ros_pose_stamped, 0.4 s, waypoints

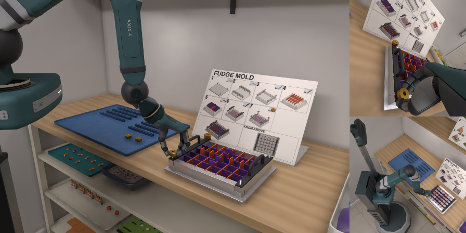R 487 91 919, 0 1 -100, 99 16 0, 20, tips 17 28 124, 24 64 125, 6 62 125. Base. Camera 437 -696 1309, 6 94 -33, 100 -7 0
pose: {position: {x: 0.4866, y: 0.0914, z: 0.9190}, orientation: {x: -0.649, y: -0.761, z: -0.004, w: 0.004}}
gripper: {position: 0.0198}
thumb: {thumb_x: 0.0169, thumb_y: 0.0282, thumb_z: 0.1240}
index: {index_x: 0.0235, index_y: 0.0641, index_z: 0.1255}
middle: {middle_x: 0.0064, middle_y: 0.0620, middle_z: 0.1251}
base: {forward: 0.0000, left: 0.0000, turn_left: 0.000}

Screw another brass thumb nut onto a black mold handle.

pose: {position: {x: 0.4867, y: 0.0912, z: 0.9170}, orientation: {x: -0.647, y: -0.762, z: -0.004, w: 0.000}}
gripper: {position: 0.0057}
thumb: {thumb_x: 0.0155, thumb_y: 0.0351, thumb_z: 0.1230}
index: {index_x: 0.0231, index_y: 0.0611, index_z: 0.1245}
middle: {middle_x: 0.0064, middle_y: 0.0590, middle_z: 0.1241}
base: {forward: 0.0000, left: 0.0000, turn_left: -0.001}
